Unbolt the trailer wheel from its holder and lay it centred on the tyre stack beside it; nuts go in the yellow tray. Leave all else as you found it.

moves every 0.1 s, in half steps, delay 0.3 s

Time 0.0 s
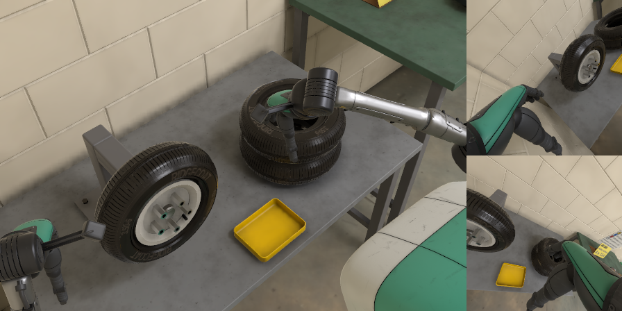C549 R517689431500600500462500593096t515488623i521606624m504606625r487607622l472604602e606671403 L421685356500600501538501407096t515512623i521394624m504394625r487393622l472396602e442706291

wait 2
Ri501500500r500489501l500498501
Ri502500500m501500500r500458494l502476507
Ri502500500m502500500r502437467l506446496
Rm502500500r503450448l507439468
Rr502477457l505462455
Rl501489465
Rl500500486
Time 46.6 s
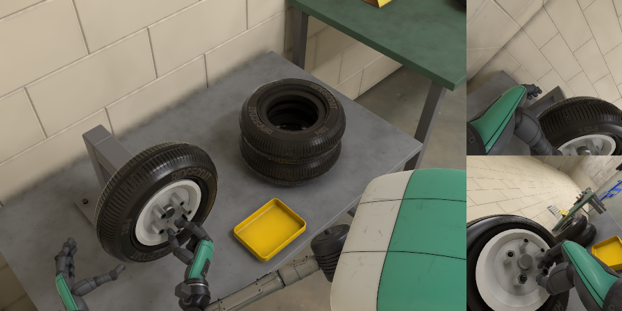C549 R458748417434500575572470563009t515532624i523555625m506558626r490541557l478541551e545731388 L418736395549500587587499451096t515521618i521385619m504385620r487384617l472387596e482741288

R502502500583500405500
R502502500583498405500e557462600
R502502500583498405500
R502502500583498405500t500512496i499496499r500501499e555432598
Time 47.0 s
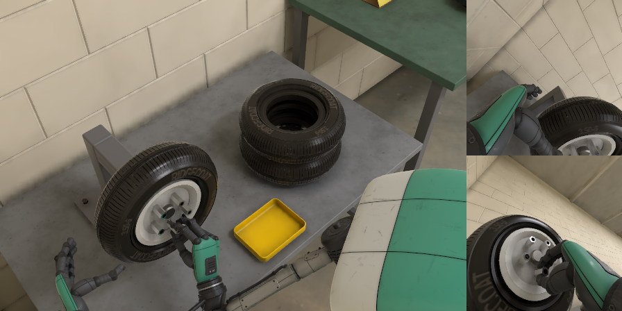C549 R458748416435500576528407524009t515532624i523555625m507558626r490542556l478541551e553733396 L418736395549500587587499451096t515521618i521385619m504385620r487384617l472387596e482741288

R504500500583498405500
R506500500583498403500e550418576
R506500498583498403500
R512498490566498424500e527432543
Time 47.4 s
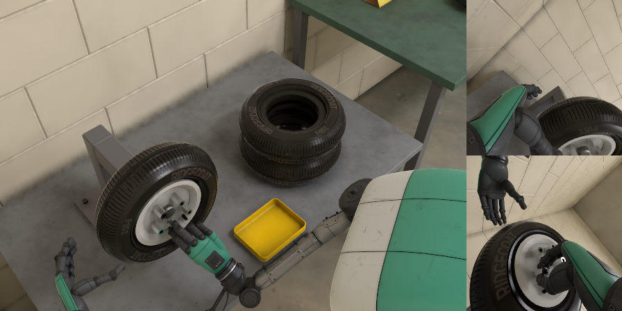C549 R458749416435500576463412469009t515532624i523555625m507558625r490542556l478541551e564724415 L418736395549500587587500451096t515521618i521385619m504385620r487384617l472387596e482741288

R519500479535496461500
R529500469508498488500
R541502463496500500500
R557508480476504511500
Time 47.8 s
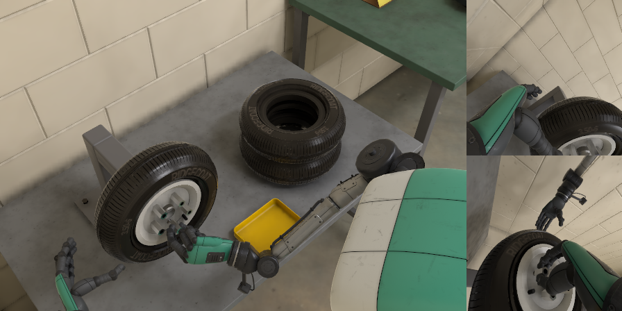C549 R459749415435499576426476437009t515532624i523556625m507558626r490543556l478541551e572709427 L418736395549500587587500451096t515521618i521385619m504385620r487384617l472387596e482741288

R577524516449508524500
R588538551427516534500e566520500
R590544573417524541500e562518496
R589546579415532543500e556520490
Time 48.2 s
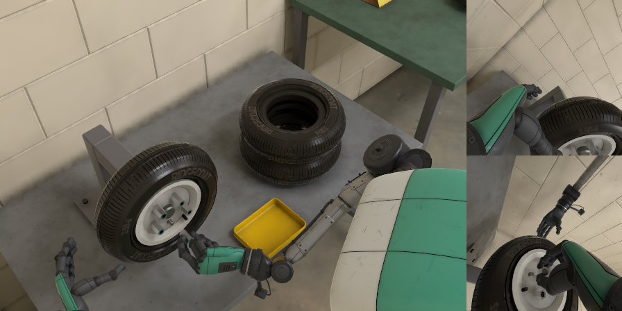C549 R467750409435503576425477437009t515532624i523555625m507558626r490543556l478541551e577709429 L418736395549500587587500451096t515521618i521385619m504385620r487384617l472387596e482741288

R587546583415538545500e552520488
R587548583417544545500e546518487
R587548585419552543500e542514489
R589546585421558541500e538510489
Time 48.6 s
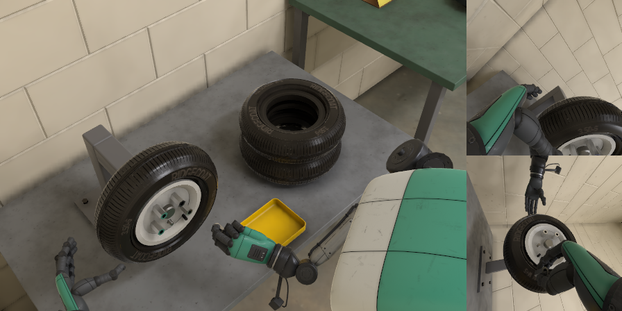C549 R485759422443529577431432474009t515532624i523555625m507558626r490543556l478541551e591713428 L418736395549500587587500451096t515521618i521385619m504385620r487384617l472387596e482741288

R589548585425564538500e534506493
R583546581431566534500e528500495
R574542574439564530500e522496497
R562532560451554524500
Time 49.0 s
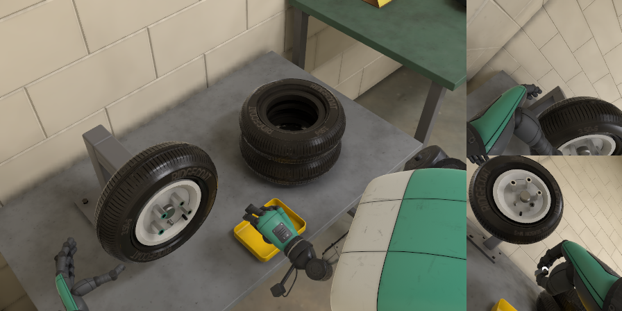C549 R503769439455556569457418538009t515532624i523555625m507558626r490543556l478541551e600715426 L418736395549500587587500451096t515521618i521385619m504385620r487384617l472387596e482741288

R545524545466542515500
R527514527480526509500
R512506512490512502500
hold
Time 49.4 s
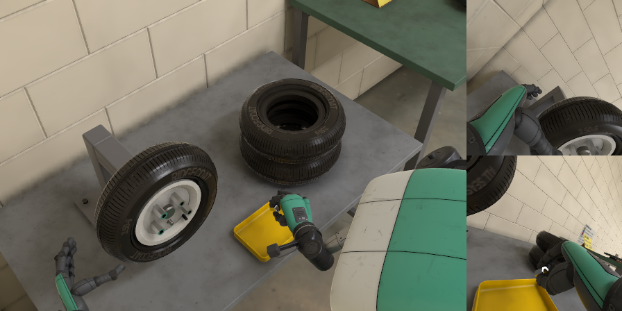C549 R519779453467575557499439579009t515532624i523555625m507558626r490543556l478541551e605715425 L418736395549500587587500451096t515521618i521385619m504385620r487384617l472387596e482741288

hold
hold
hold
hold
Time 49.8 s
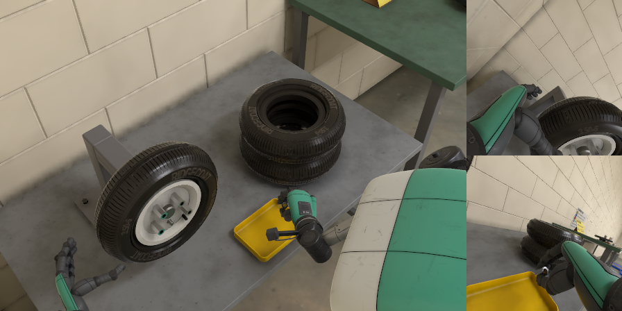C549 R523781456470579554511447584009t515532624i523555625m507558626r490543556l478541551e606714425 L418736395549500587587500451096t515521618i521385619m504385620r487384617l472387596e482741288

R498498500
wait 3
R498514504498500500500
R494532508
R490548512496500498500
R488554514494500496500
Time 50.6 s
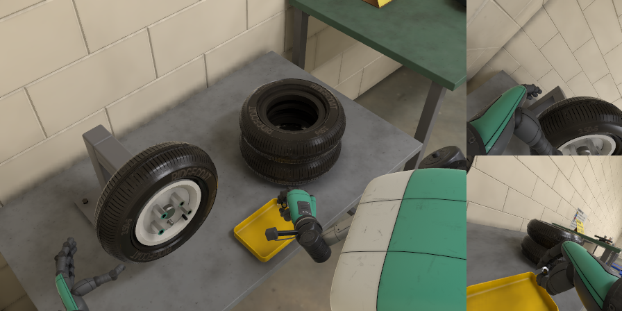C549 R523781457471579554511447584009t515532624i523555625m507558626r490543556l478541551e606714425 L418736395549500587587500451096t515521618i521385619m504385620r487384617l472387596e482741288

R486552514494500496500
R488548510494500496500t500509497i500498499m499494497e483528485
R492536508t500503499i500499500m500498499e491526482
R496526506t500499500i500501500m500501500e496520486
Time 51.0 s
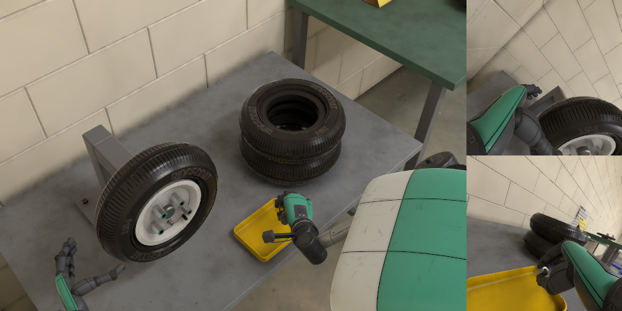C549 R521789459472581552510449585009t515532624i523555625m507558626r490543556l478541551e602718423 L418736395549500587587500451096t515521618i521385619m504385620r487384617l472387596e482741288

R498512504t500499500i500501500e498508492
Rt500498500i500502500m500502500
R500500498498500500500t500497500i500503500m500502500
Rt500494500i500507500m500507500r500499501l500499501
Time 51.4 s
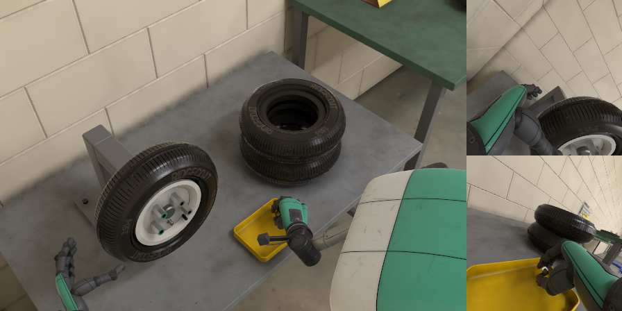C549 R519797461473583549509451587011t515531624i524556625m506559626r490543556l478541551e600723420 L418736395549500587587500451096t515521618i521385619m504385620r487384617l472387596e482741288

R500498500t500493500i500512500m500510499r500499502l500499504
Rt500496500r500498506l500499503
Rm500504500r500499504l501499506
hold
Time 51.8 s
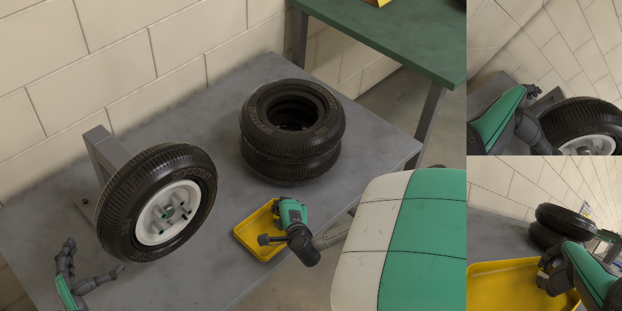C549 R519798461473583549509452587018t515528624i524560625m506563626r490543556l478541551e600723420 L418736395549500587587499451096t515521618i521385619m504385620r487384617l472387596e482741288

R502490498500504502500r500498503l501499504
R508470492500510508500r500498503l500500502e516504495
R510448486500518514500r500499503l500500501e528510489
R513432480499526520500e529514481
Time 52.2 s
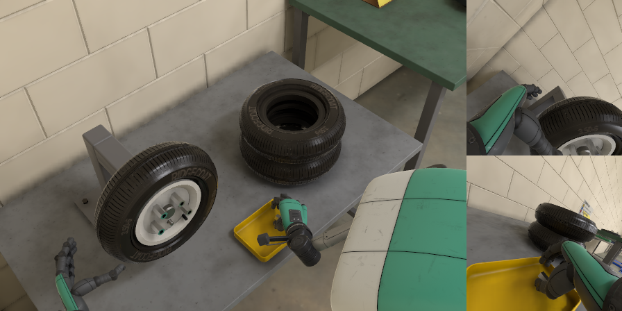C549 R519798461473583549509452587031t515524624i524570625m506571625r490541561l479540557e600723420 L418736395549500587587500451096t515521618i521385619m504385620r487384617l472387596e482741288

R499420468499536534500r500501501e515534466
R477416455500548552500r500501501e490564438
R452424440498558568500r500501501e457596405
R432430432497562580500r500500501e426608368
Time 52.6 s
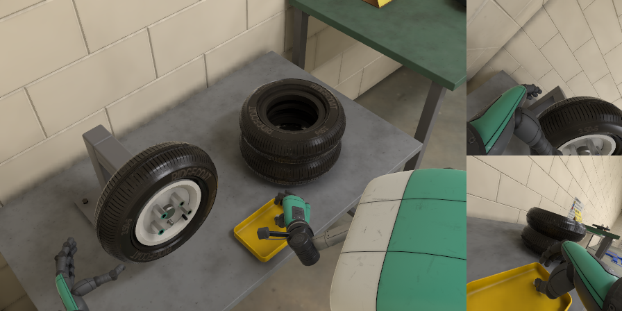C549 R521789458471581552523454585031t514524624i524570625m506570625r490539564l479539559e604725418 L418736395549500587587500451096t515521618i521385619m504385620r487384617l472387596e482741288

R422436428493558588500e405598343
R422440426491554592500e401564361
R422440426487548596500e409530405
R420440429483540601500e422510430
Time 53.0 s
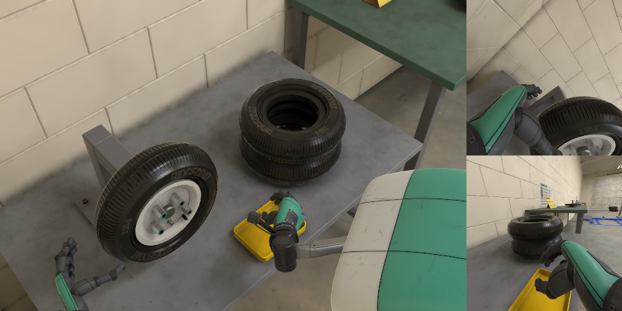C549 R512772448459566563568476569031t515524624i524570625m506570625r490540565l479539559e598741401 L418736395549500587587500451096t515521618i521385619m504385620r487384617l472387596e482741288

R420440431479530601500e438504434
R420440431475522601500e454502435
R422442432471516603500e471500461
R422442436469508603500e488498490
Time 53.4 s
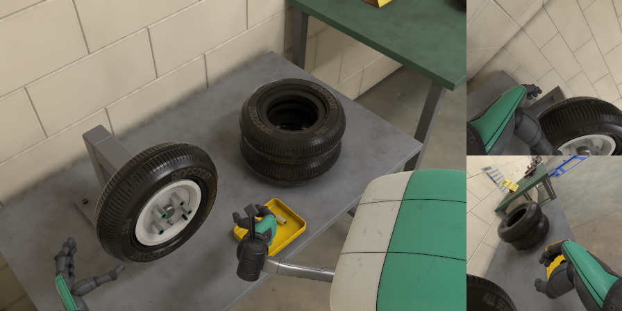C549 R495759434447540574584535541031t515524624i524570625m506570625r490540566l479539559e579749379 L418736395549500587587500451096t515521618i521385619m504385620r487384617l472387596e482741288

R427452456467502595500e496498502
R434466486465500579500e496500502
R446482514466498559500e497498518
R459492529471498543500e497496528
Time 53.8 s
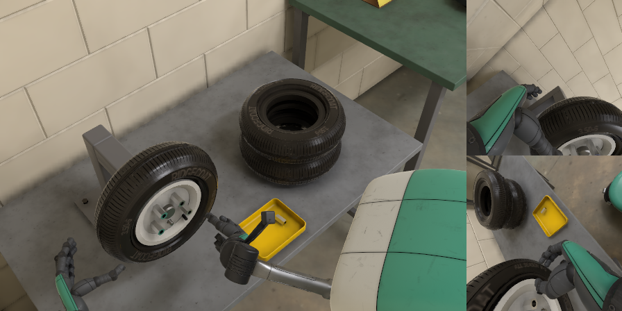C549 R479746421437512577541589520031t515524624i524570625m506570625r490540566l479539559e572749371 L418736394549500587587500451096t515521618i521385619m504385620r487384617l472387596e482741288

R471498531477498529500e499496522
R481500523485498519500
R488500514490498510500
hold
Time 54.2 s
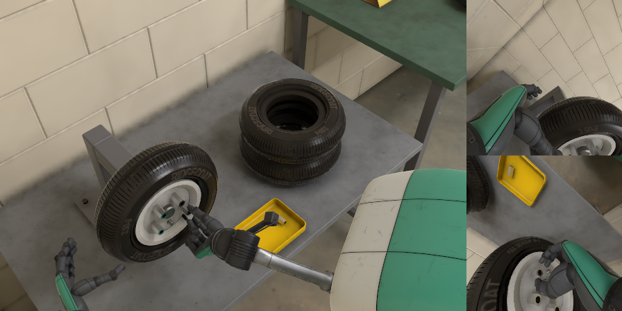C549 R467741421436500576497600498031t515524624i524570625m506570625r490540566l479539559e570749373 L418736395549500587587500451096t515521618i521385619m504385620r487384617l472387596e482741288

hold
hold
hold
hold
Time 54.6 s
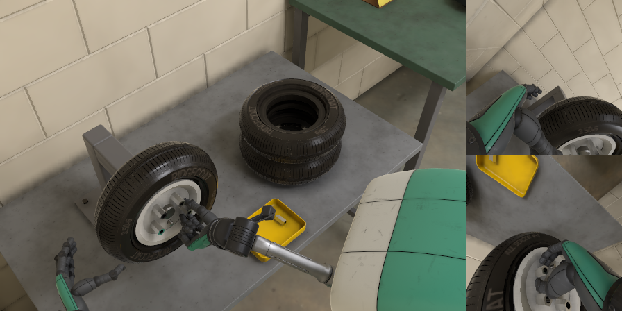C549 R464741425435500576488599489031t515524624i524570625m506570625r490540566l479539559e570748374 L418736395549500587587500451096t515521618i521385619m504385620r487384617l472387596e482741288

hold
R500500498
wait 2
R502500500
hold
Rt500503501i500495500m500495500
R500498498502500498500
R498498498504500498500t500504500i500495500m500495500
R498498498504500496500t500505500i500495500m500495500
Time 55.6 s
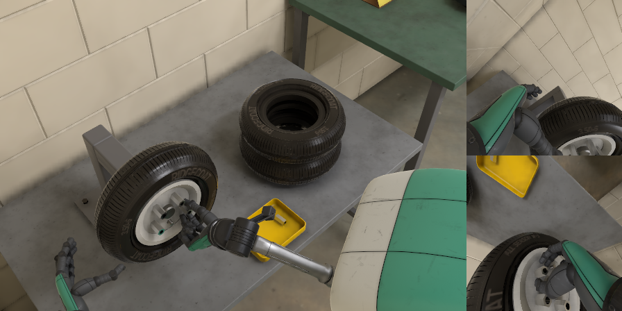C549 R464742424435500576488599489031t515524624i524570625m506570625r490540566l479539559e570748374 L418736395549500587587500451096t515521618i521385619m504385620r487384617l472387596e482741288

R500500498504500496500t500505500i500495500m500495500
Rt500504500i500495500m500494500
R502500500508500490500t500505500i500495500m500494500
R500500502517500479500t500505500m500494500
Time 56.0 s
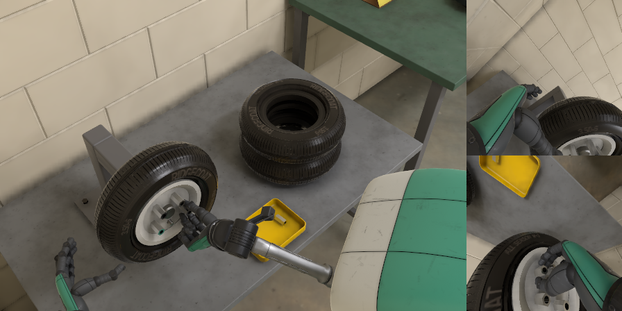C549 R464741424435500576490599491021t515528624i524564625m506564626r490540566l479539559e569748374 L418736395549500587587500451096t515521618i521385619m504385620r487384617l472387596e482741288

R500500500525500471500t501500500i500500499m500494500
R500498500527500469500t501507497i499495498m500497498
R500498502527500469500t501518494i498490497m499494496r500501498l500500498e483490521
R500498502527500469500t501523492i498488496m499493495r500500497l501500497
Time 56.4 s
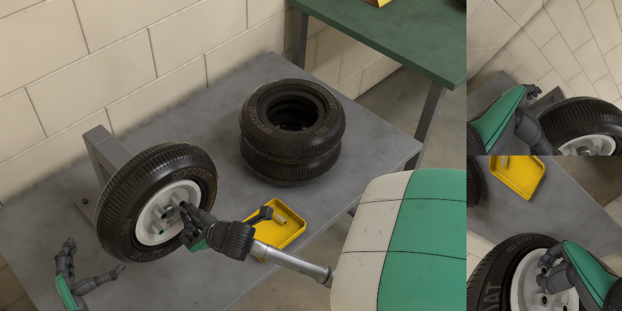C549 R464742424435500576498600498012t515531625i524560626m506557626r490540566l479539559e568748375 L418736395549500587587500451096t515521618i521385619m504385620r487384617l472387596e482741288

R502500500527500469500t500521493
R502502500527500469500m500492496r500500497l501501497
R502502500527500469500t498522491i497487495r500500497
R502500500527500469500t497525490i497486495m500491496l500500498e487490516
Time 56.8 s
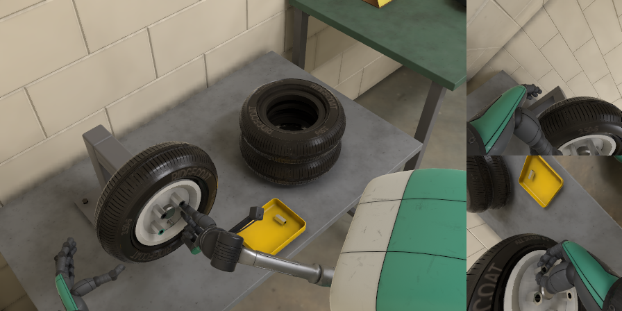C549 R464741424435500576519597517009t517533624i524559626m506556625r490540564l479539558e565746379 L418736395549500587587499451096t515521618i521385619m504385620r487384617l472387596e482741288

R502500502527500469500t496527488i496484494m500491495r500500497l500500498
R504500502529500467500t494527488l500500498
R504500502533500463500r499501497l500501498
R504498504541502455500t493526489i497482493m500493496l500501498e483486521
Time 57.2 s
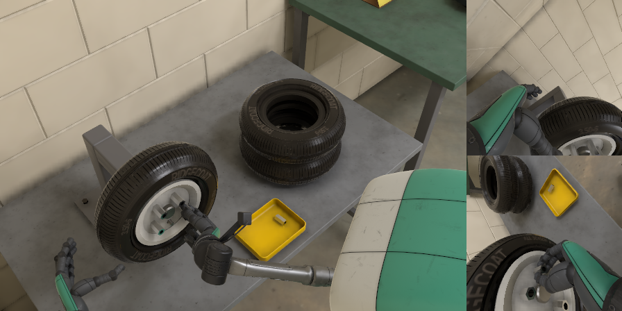C549 R464742424434500575539585534007t520534624i525559626m505554624r491540561l479540555e562744381 L418736394549500587587499451096t515521618i521385619m504385620r487384617l472387596e482741288

R506496504554500440500
R506496504570500422500i498481492m500496497r500501499l500501499
R504494502579500411500e485478534
R504494502583500407500
